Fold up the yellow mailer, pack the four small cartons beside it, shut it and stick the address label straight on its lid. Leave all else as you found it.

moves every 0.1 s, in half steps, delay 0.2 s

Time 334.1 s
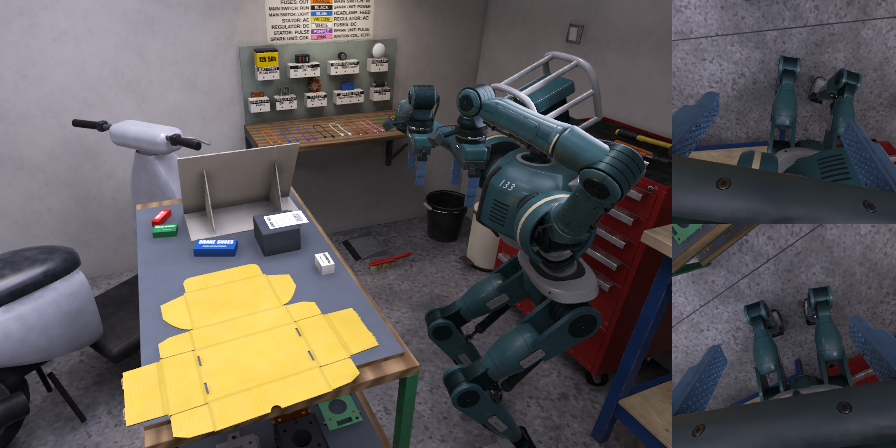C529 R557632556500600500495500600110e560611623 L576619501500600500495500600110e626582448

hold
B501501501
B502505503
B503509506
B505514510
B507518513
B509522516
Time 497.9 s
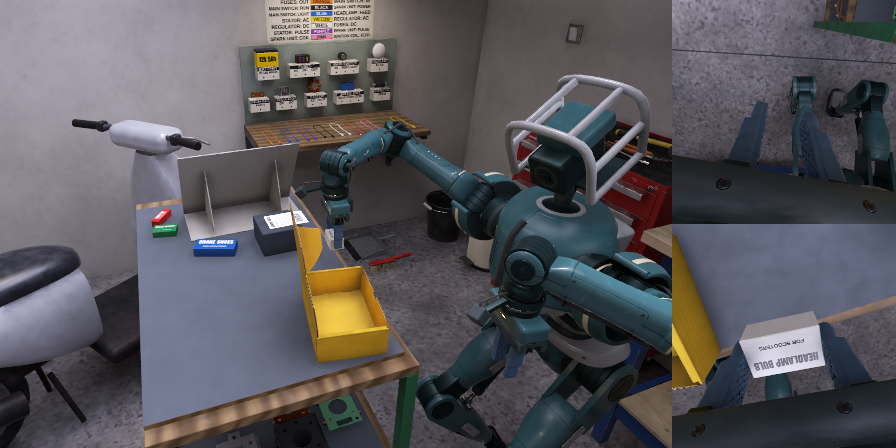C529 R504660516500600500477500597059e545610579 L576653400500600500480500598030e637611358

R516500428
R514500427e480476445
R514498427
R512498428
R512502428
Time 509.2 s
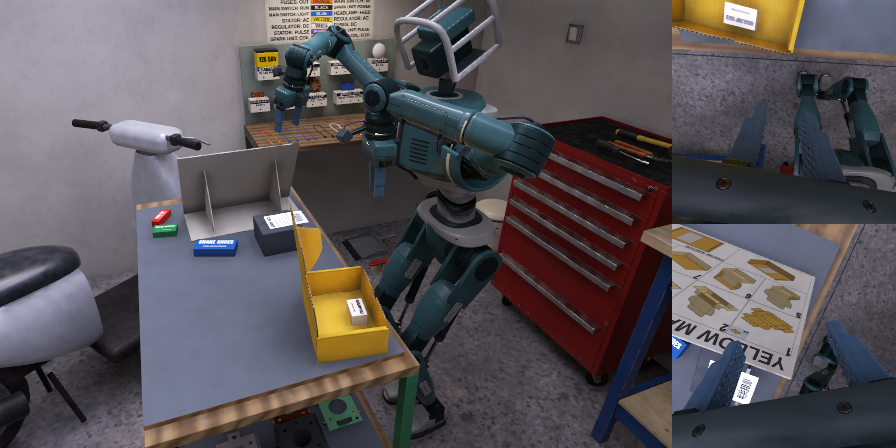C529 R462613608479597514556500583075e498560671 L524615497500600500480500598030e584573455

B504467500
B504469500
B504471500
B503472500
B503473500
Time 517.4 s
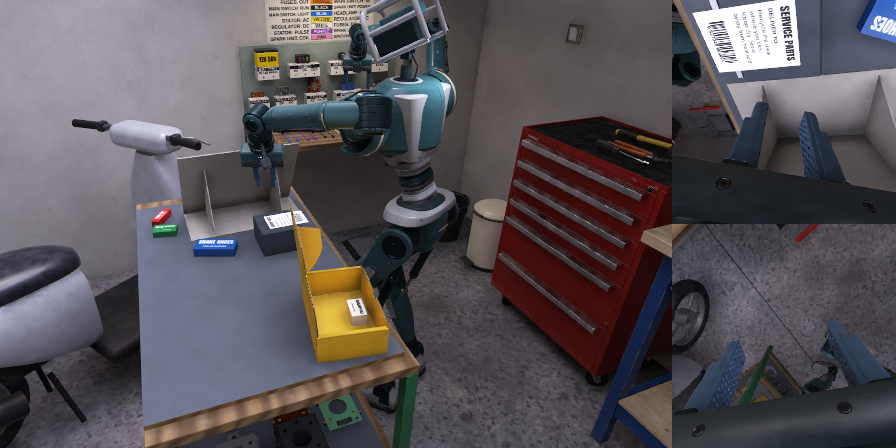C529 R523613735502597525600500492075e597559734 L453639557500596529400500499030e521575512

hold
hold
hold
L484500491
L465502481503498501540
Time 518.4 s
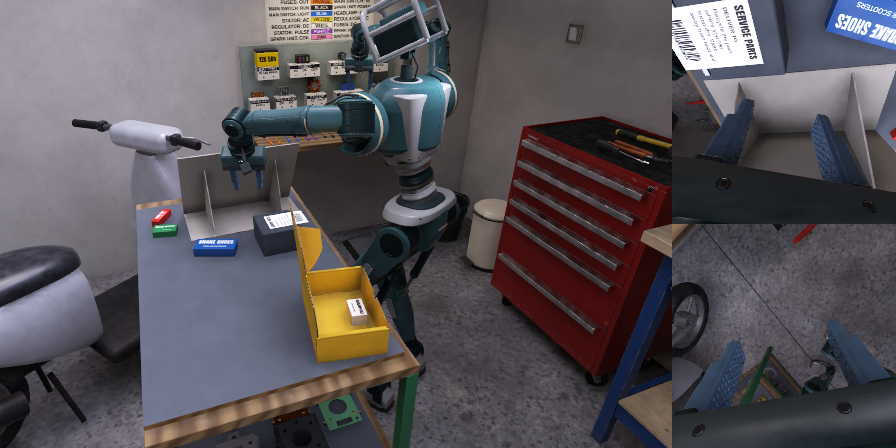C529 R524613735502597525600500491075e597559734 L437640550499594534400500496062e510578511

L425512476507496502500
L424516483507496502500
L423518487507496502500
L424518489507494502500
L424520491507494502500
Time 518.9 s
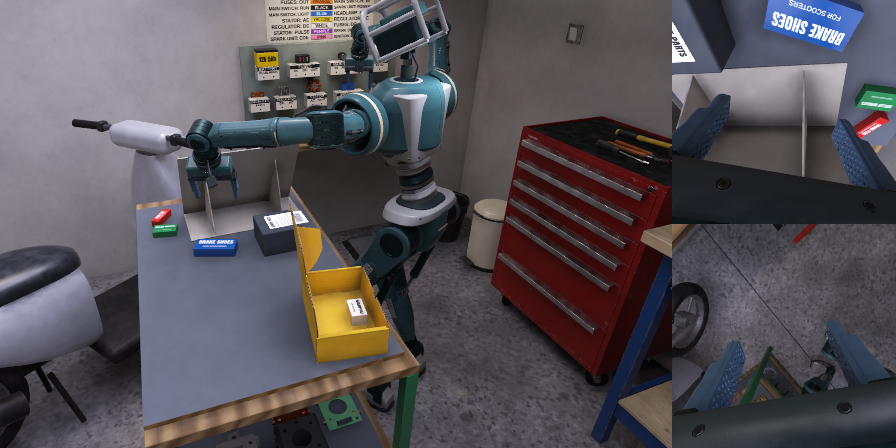C529 R524613735502597525600500491075e597559734 L416643544497591541400500493092e492585512

L423522494507494502500
L422524496507496502500
L422526501509496501500
L424530506509496501500
L431538516507496502500
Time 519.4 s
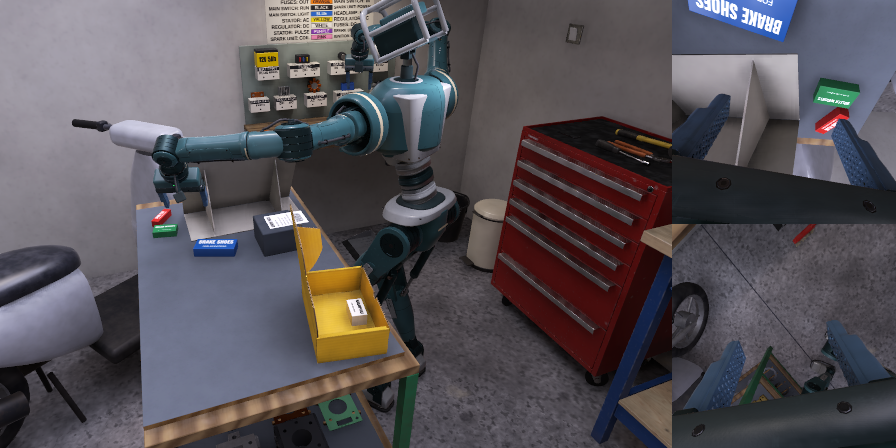C529 R524613735502597525600500491075e597559734 L395650542495587548401501488092e473596519

L439544524505496502500
L445548531506496504500
L453548534507496502500
L464540530504498501500
L476526522503498501500
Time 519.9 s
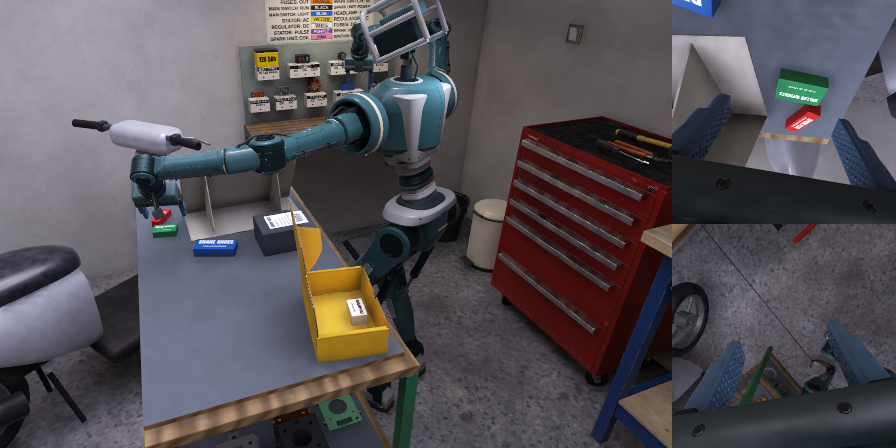C529 R524613735502597525600500491075e597559734 L379662549492584554401501485092e457608531

L487512511
hold
hold
hold
hold
hold
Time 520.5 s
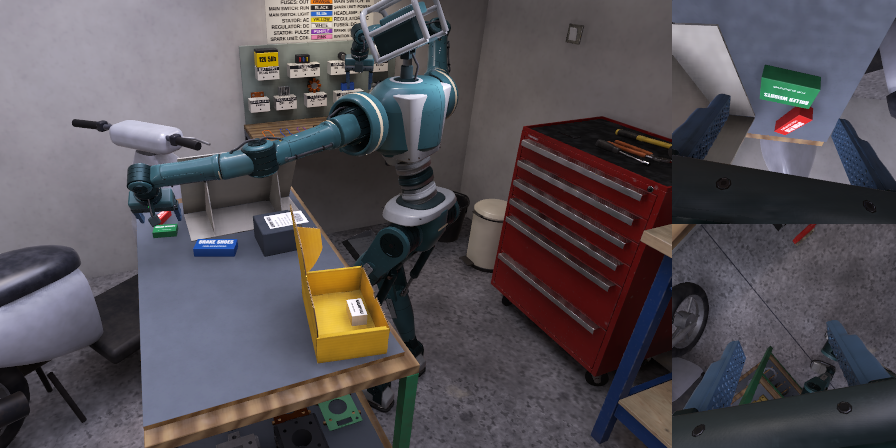C529 R524613735502597525600500491075e597559734 L376665552491583555401500484092e454611536

L499500498
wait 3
L498508507
L497518514
L497528520
L496534523500498500500
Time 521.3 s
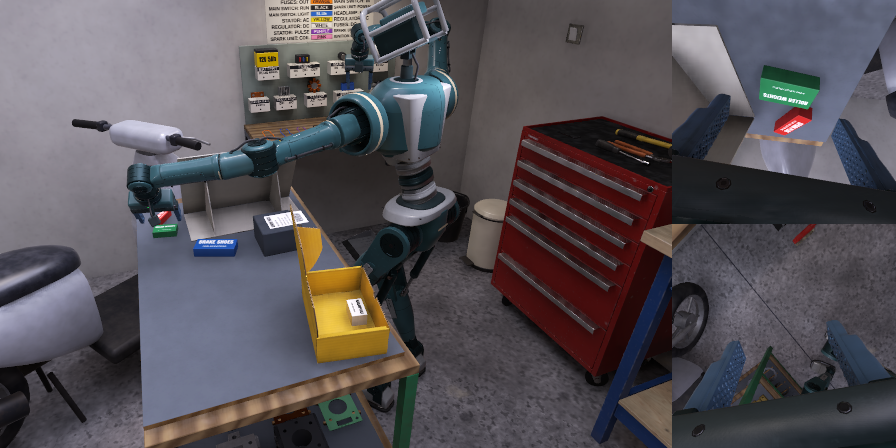C529 R524613735502597525600500491075e597559734 L375667553491583555401500484092e453612536

L494536525
L492536526
L492534526500498500500
L494534525
L496528518
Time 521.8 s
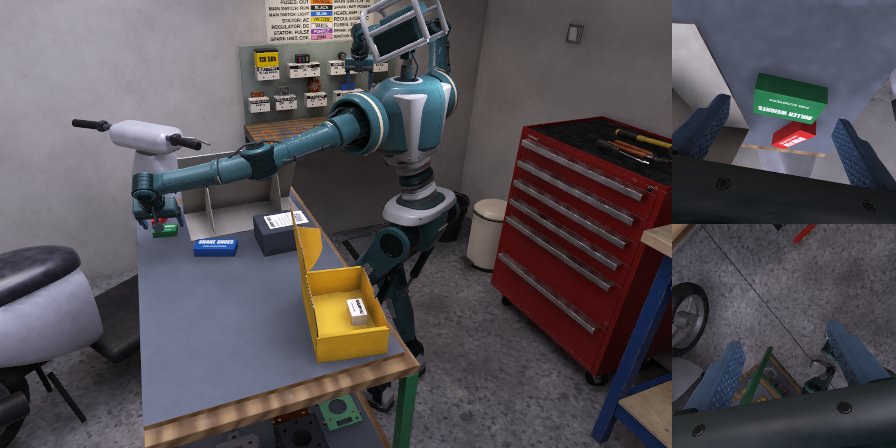C529 R524613735502597525600500491075e597559734 L374676560491583555401500483092e452616539

L496518512
L498508507
L499502503
hold
L500500500500500500496
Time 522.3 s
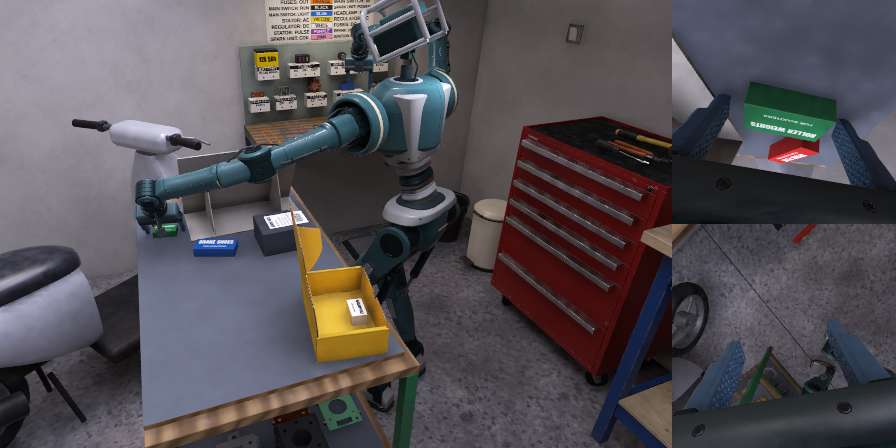C529 R524613735502597525600500491075e597559734 L373681564491583555402500483092e451618541

hold
L500500500500500500496
hold
L500500500500500500496
hold
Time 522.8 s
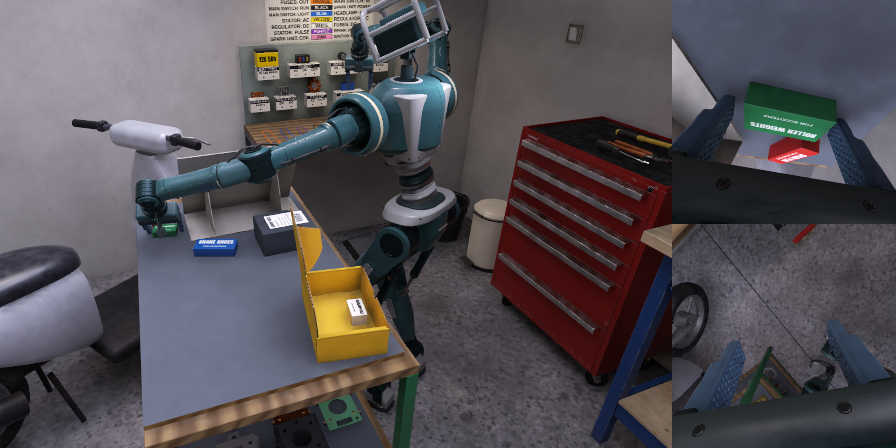C529 R524613735502597525600500491075e597559734 L373681564491583555402500483084e451618541

L500500500500500500496
hold
L500500500500500500496
hold
L500500500500500500496
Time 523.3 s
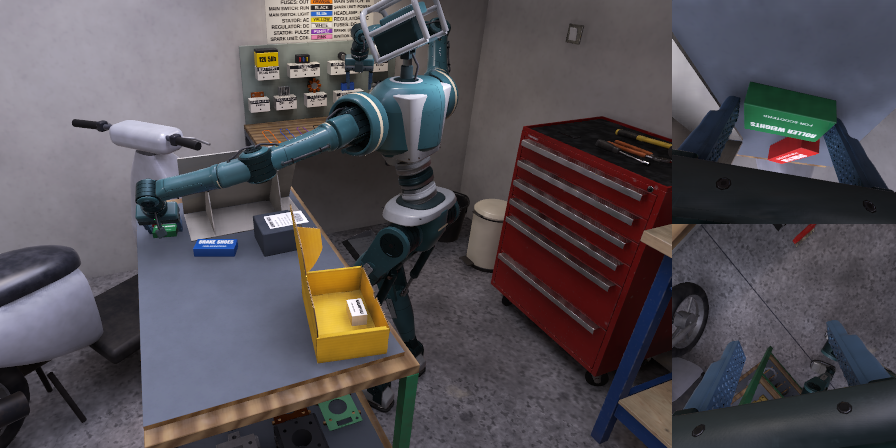C529 R524613735502597525600500491075e597559734 L373681564491583555402500483073e451618541

hold
L500500500500500500496
hold
L500500500500500500496
hold
L500500500500500500505
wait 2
L501484491
L503466484
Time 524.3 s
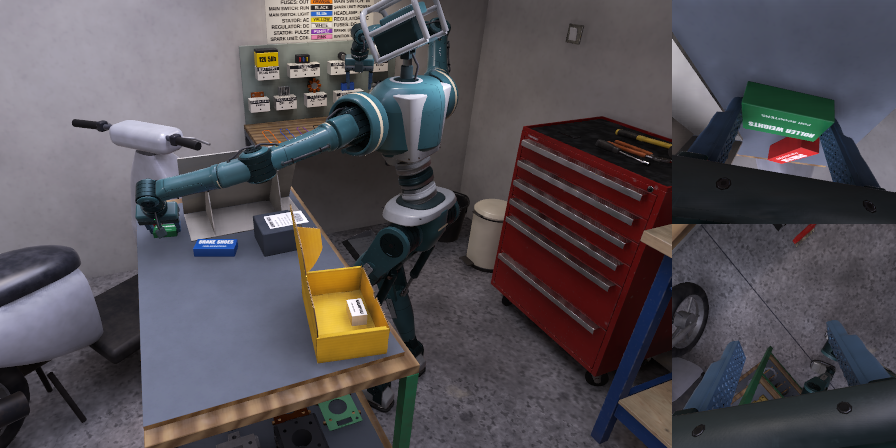C529 R524613735502597525600500491075e597559734 L373681564491583555402500483067e451618541

L506448475
L510438469
L514436463498502501500
L522440460496502499500
L532446459496502499500
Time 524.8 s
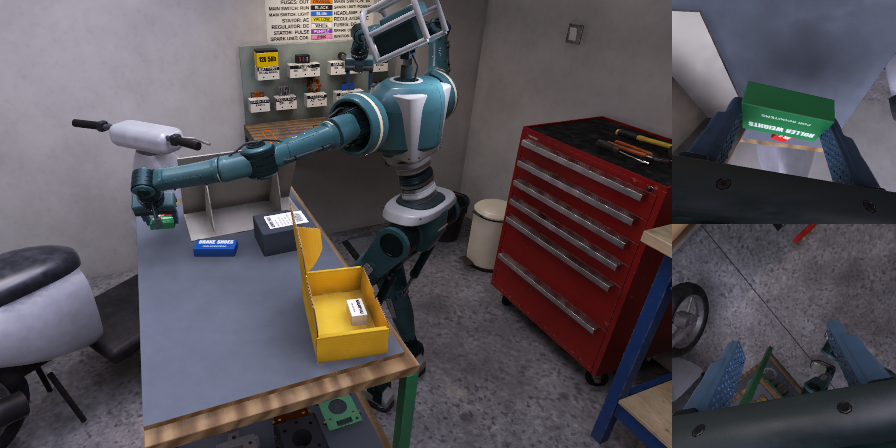C529 R524613735502597525600500491075e597559734 L375668556490583554401500483067e454612535

L540450458496504499500
L548454461495504498500
L551458465495504498500
L558462473495504498500e553464459
L563464481496504499500
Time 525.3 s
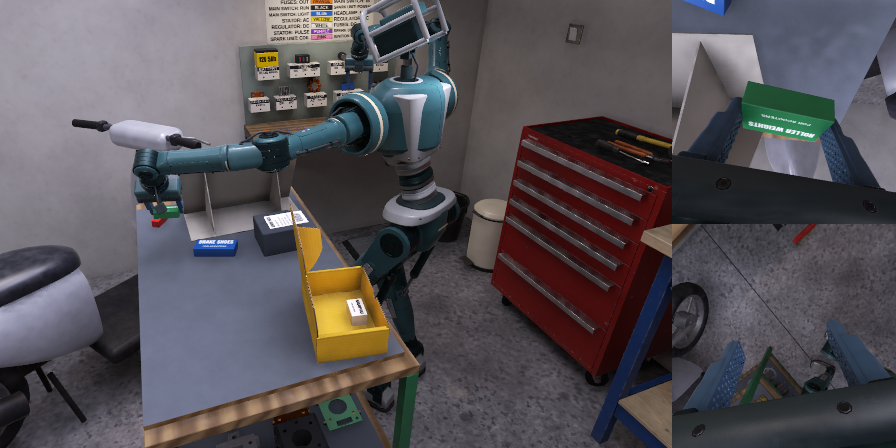C529 R524613735502597525600500491075e597559734 L386654545493586550401500486067e465601524

L567468491494506500500
L571472498493506498500
L572476504495506498500
L571476508496506499500e561474476
L571480513496506499500
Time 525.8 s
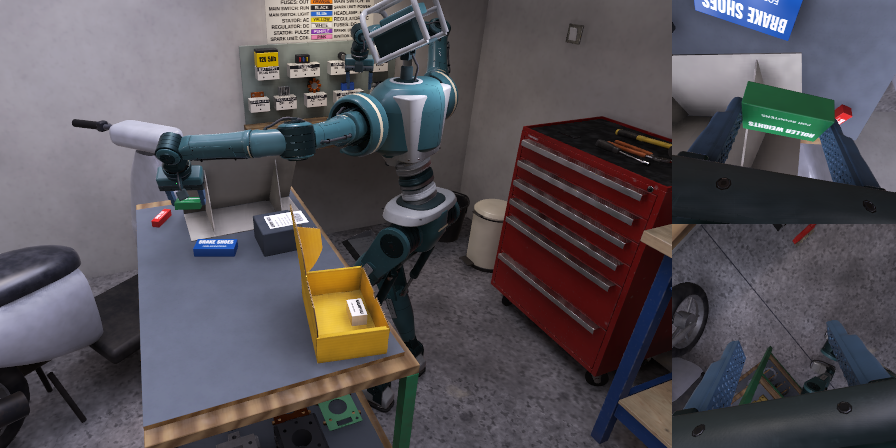C529 R524613735502597525600500491075e597560734 L405646543495589545400500490067e482590514

L571482515495506498500
L572484516493506498500
L571484519494506500500
L570486523496504499500
L568488529497504499500
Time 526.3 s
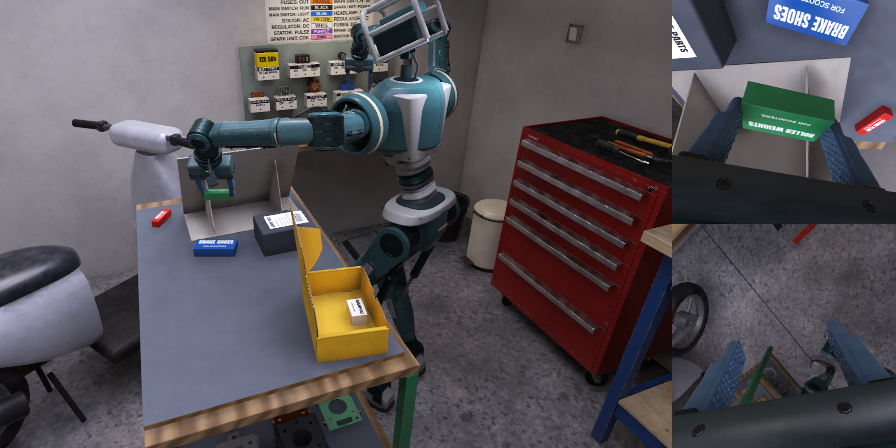C529 R524613735502597525600500491075e597559734 L425641547498592540400499496067e500583510

L567490531496506499500
L567492533496506499500
L566494536496504499500
L562496537497502497500
L548498532497502499500
